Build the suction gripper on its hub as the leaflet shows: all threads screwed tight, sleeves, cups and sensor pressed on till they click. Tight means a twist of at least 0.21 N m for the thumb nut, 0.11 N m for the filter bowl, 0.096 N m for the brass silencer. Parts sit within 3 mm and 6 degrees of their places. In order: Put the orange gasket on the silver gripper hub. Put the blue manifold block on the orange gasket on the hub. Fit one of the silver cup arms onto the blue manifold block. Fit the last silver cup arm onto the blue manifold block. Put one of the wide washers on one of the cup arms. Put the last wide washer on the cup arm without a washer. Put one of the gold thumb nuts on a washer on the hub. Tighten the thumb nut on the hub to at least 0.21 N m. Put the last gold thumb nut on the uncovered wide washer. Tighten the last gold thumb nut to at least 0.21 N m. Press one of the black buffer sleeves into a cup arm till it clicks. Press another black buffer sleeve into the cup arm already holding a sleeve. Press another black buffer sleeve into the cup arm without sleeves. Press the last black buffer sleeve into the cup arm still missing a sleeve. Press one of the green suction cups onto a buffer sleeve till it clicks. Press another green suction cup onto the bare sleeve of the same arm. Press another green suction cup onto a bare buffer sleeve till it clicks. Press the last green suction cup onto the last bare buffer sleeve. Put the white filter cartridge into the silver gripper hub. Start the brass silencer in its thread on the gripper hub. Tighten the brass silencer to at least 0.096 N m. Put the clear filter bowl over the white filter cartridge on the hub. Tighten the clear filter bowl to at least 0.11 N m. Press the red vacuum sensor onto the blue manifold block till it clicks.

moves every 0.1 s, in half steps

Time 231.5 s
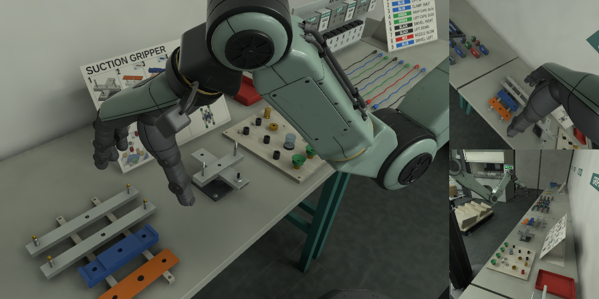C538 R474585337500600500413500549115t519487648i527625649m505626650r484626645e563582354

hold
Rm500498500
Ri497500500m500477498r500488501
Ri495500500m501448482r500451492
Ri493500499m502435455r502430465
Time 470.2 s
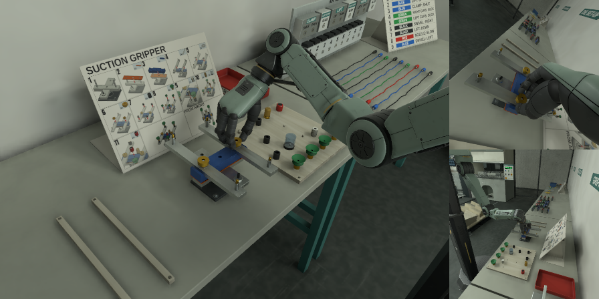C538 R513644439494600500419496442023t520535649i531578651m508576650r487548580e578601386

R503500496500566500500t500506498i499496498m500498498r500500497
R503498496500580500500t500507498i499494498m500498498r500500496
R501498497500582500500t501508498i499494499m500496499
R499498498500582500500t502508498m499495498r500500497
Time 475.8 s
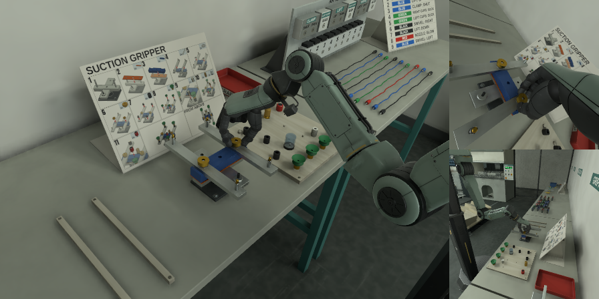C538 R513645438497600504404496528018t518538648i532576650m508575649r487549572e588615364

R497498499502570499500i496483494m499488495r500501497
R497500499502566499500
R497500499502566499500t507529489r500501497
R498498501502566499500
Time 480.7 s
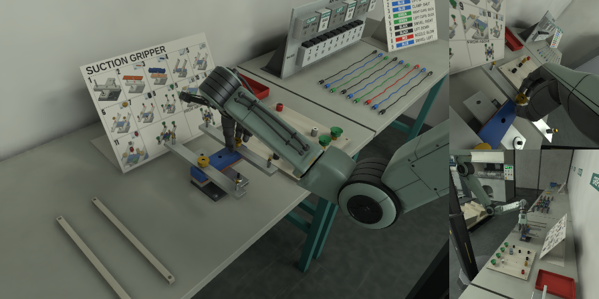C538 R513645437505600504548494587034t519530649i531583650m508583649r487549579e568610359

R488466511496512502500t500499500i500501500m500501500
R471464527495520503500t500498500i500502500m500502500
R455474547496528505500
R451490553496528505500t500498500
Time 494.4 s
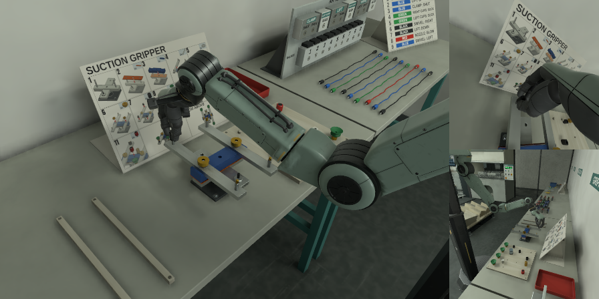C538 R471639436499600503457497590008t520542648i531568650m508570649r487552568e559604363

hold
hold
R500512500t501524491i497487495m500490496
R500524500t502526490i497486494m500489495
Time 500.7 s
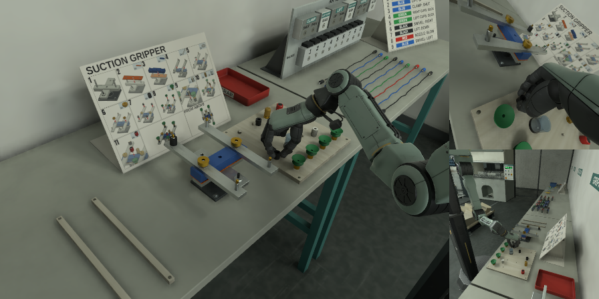C538 R545664452496600501401496516011t520541648i531571650m508570650r487549577e598615369

Ri499491497r500500497
Rt502516495r500500497
Rr500501497
hold
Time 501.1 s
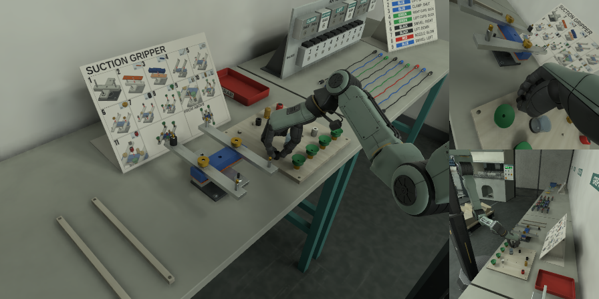C538 R545664452496600501401496516009t519542648i531571650m507568649r487549572e598615369

Ri498491497m500494498r500501497
R499490498499502498500
R496472497r500501497
R484450491500506500500
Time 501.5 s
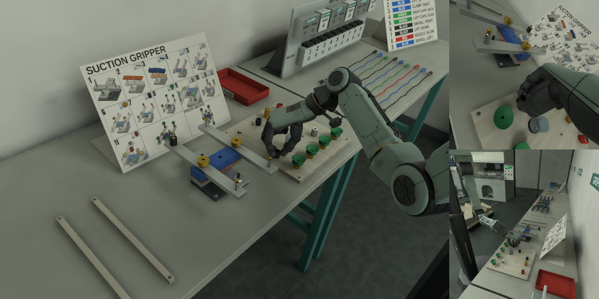C538 R545662452497600500401497517009t519542648i531571650m508568649r487550569e598615369

R467434477500514500500
R451432460500520500500r500501499
R442438447500524500500
R437444438500526500500
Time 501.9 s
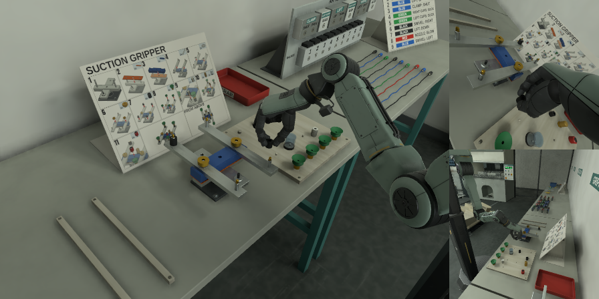C538 R535647444497600501405497531009t519542648i531571650m508568649r487551567e596617362

R438450431500526500500
R442458422498526501500
R447464417498526501500
R452468415500526500500
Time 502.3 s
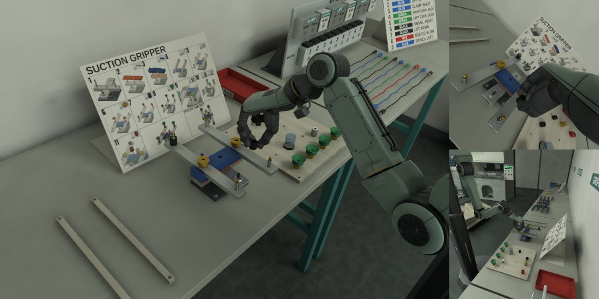C538 R522637427497600502413497550009t519542648i531571650m508568649r487551567e595620351

R456470410500526500500
R463476409498526501500
R471484411498524501500
R480492420500518500500
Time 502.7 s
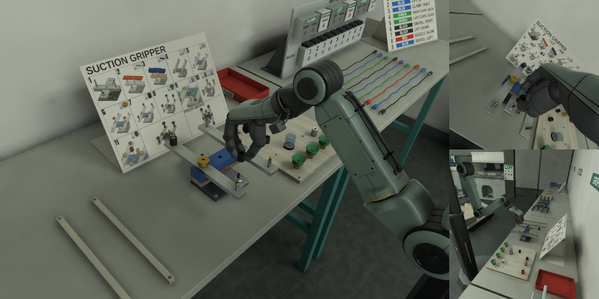C538 R514632408498600502425497566009t519542648i531571650m508568649r487551567e596621341

R489498433500510500500
R495504453498504501500t504516495i498490497
R497510472
R499512489
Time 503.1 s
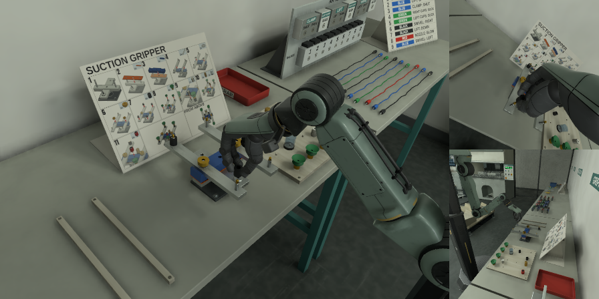C538 R512633396497600503429496570009t520542648i531571650m508568649r487551567e599622337

R501512497
R500510500
hold
R500502500
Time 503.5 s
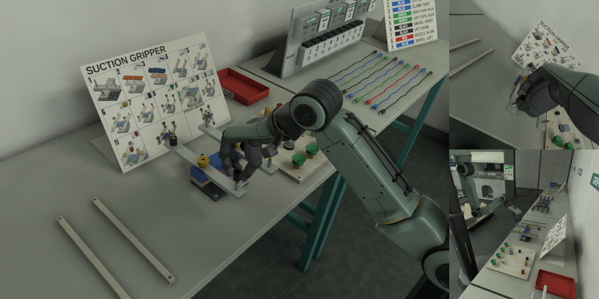C538 R512635396498600502428497570009t520542648i531571650m508568649r487551567e600622336

Rt502510497i498492497m500497499
hold
R500500500
hold
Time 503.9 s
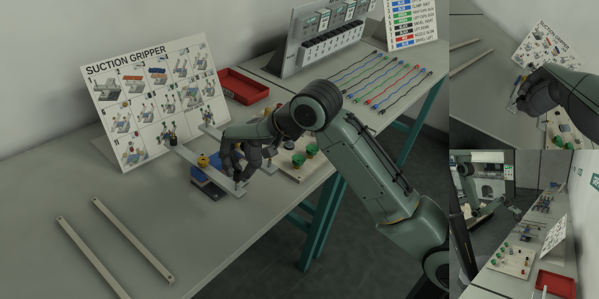C538 R512635396498600502428497570009t520542648i531571650m508569650r487551567e601622336

hold
R500506500
R503512501501500502500
R503514501
R502512499
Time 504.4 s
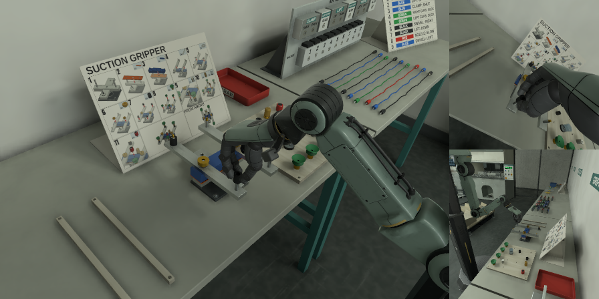C538 R513637396497600502428496570009t520542648i531571650m508569650r487551567e602622335

R500508500
R500506500
R500504500
R500504500
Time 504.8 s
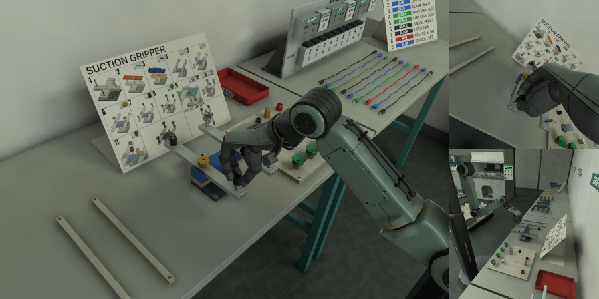C538 R513639396497600502428496570009t520542648i531571650m508569650r487551567e603622334

R500506500
R500506500
hold
hold
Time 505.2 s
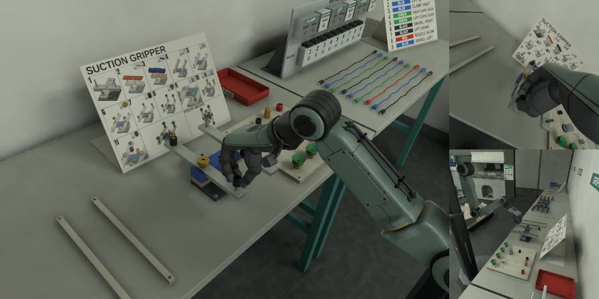C538 R513640396497600503428496570009t520542648i531571650m508569650r487551567e603622334

hold
R500512500t503516495i497489496m500495498
R500524500t503518494i497488496m500494497
R500526500
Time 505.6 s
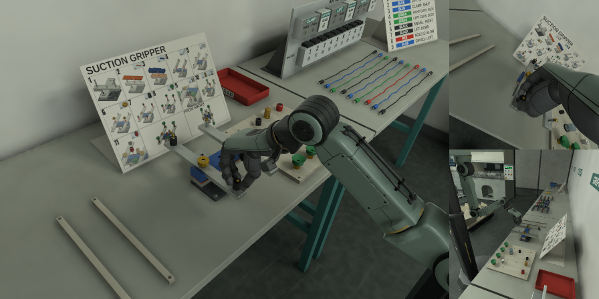C538 R513643396497600502428496570009t520542648i531571650m508568649r487551567e604622334

R500522500t503518494
R502522499
R502526499t504521493i498487496m500493498
R500528500t503524492m500490496
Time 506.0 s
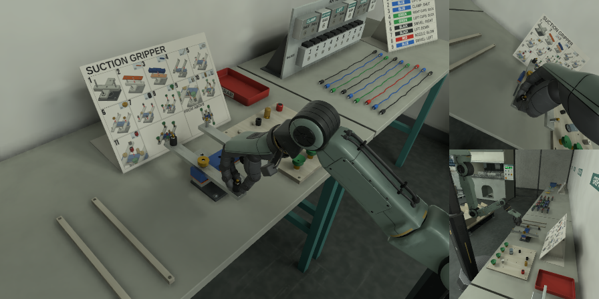C538 R513644396496600503428495570008t519542648i531571650m508568649r487551567e605622333

R500524500t503526490i498486495m499489495
R500516500
R500508500
R500500500
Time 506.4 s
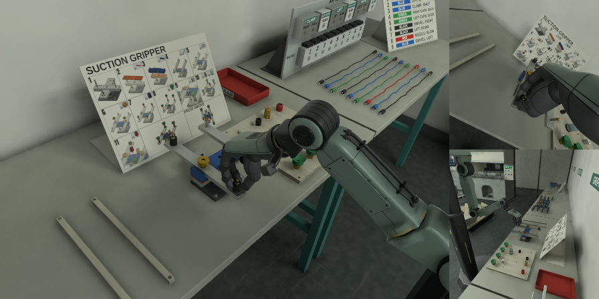C538 R513644396496600503428495570007t519542648i532570650m507566648r487551567e605622333

R500494500
hold
Rt502519494i497490497m501493497
Rt503521493
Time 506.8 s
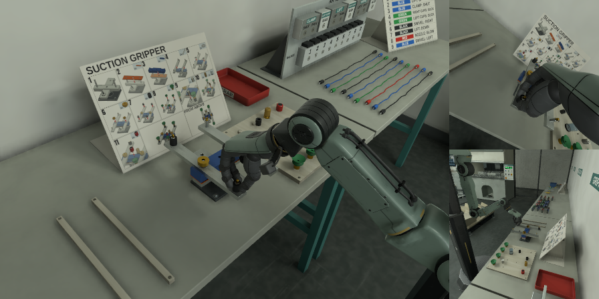C538 R513644396497600502428496570008t519542648i531571650m507567649r487551567e605622333

R500496500t503523491i497488495m500491495
Rt502519493i498490496m500492496
Rt500506498i499496499m500497499
Rt500499500i500501500m500501500
R500496500498498501500
R500496500i500501500m500501500
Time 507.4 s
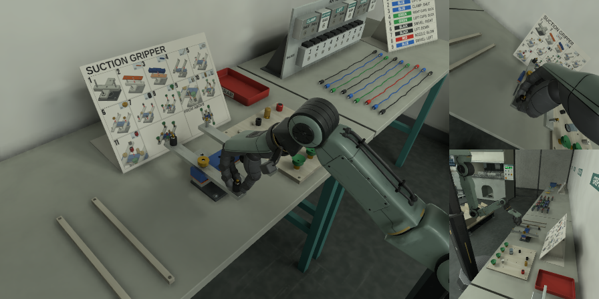C538 R513643396497600502428496569011t519540649i532572650m508568649r487551567e605622333

R499496498500498500500t500500499i500501500m500501500
R500496500t500498500i500503500m500503500
R502480504t500494500i500506500m500509500r500499504
R506464515t500497500i499501500m500506500r500498506
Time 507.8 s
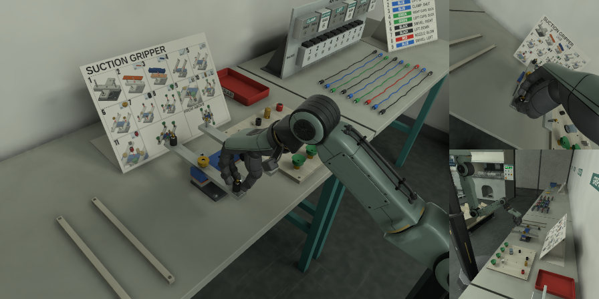C538 R513641397496600502427496569017t519538648i532576650m508572649r487551568e604622334

R517464548t500496500i499503500m500506500r500498507
R529472580499502498500t500496500i499503500m500504500r500499506
R533486596499504498500t500497500r500499506
R537500603500506500500
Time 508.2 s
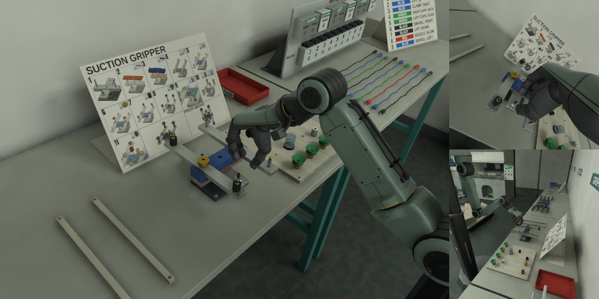C538 R518635412497600502428497569027t519533648i530579650m508579650r487549576e598621341

R539510602502506499500r500500503
R538514600502504499500m500501500
R535520599502504499500r500500501
R536526601502506499500
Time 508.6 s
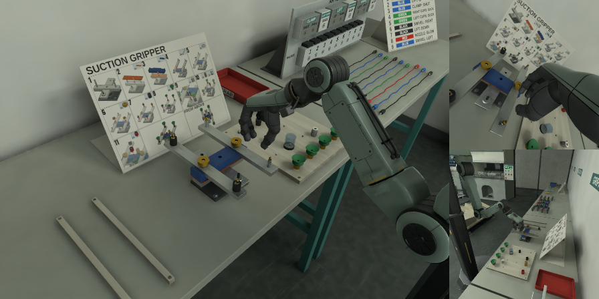C538 R526638434497600501430497572029t519532648i530580650m508580650r487549579e595620351

R535530599502506499500
R534534597502506499500
R535540595
R533546591503504501500
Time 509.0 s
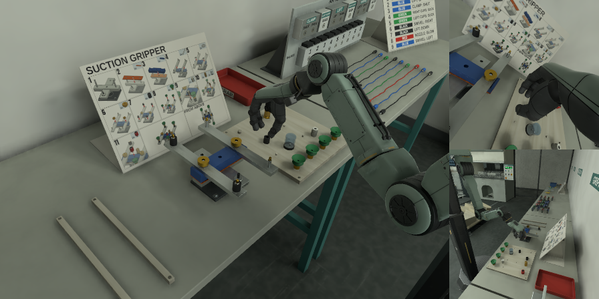C538 R534646456498600501433498574029t519532648i530580650m508580650r487549580e593617362

R528552578503504501500
R521554561504504498500
R513546536
R505532513
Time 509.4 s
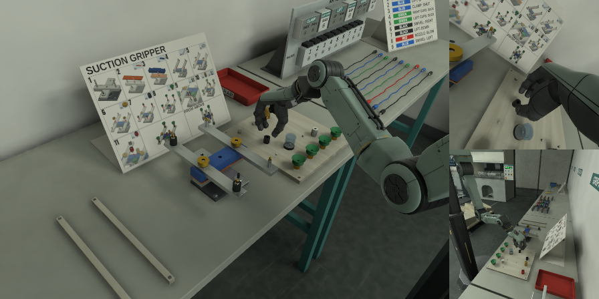C538 R539657470498600502435498576029t519532648i530580650m508580650r487549580e593614370

R501518502
R499508498
hold
hold
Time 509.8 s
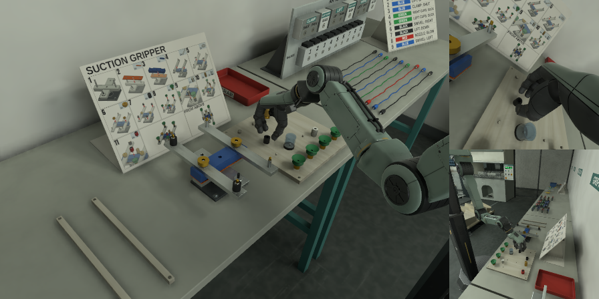C538 R539659470498600503435497576029t519532648i530580650m508580650r487549580e593614369

R500500500
hold
hold
R500510500
R500520500501498502500t500501500i500497499m500499500
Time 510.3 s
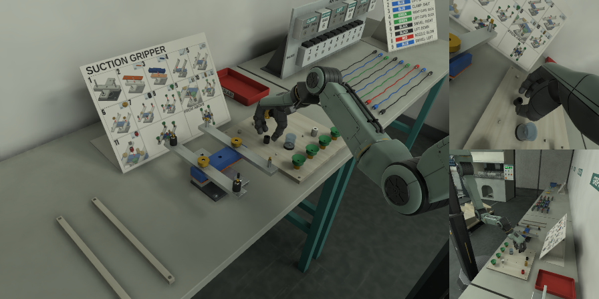C538 R539661470498600503435497576029t519532648i530580650m508580650r487549580e594614369

R500522500t500504500i500494499m500496500
R500520500i500495500
R500512500t500504500i500496500m500496500
Rt500503500i500496500m500496500
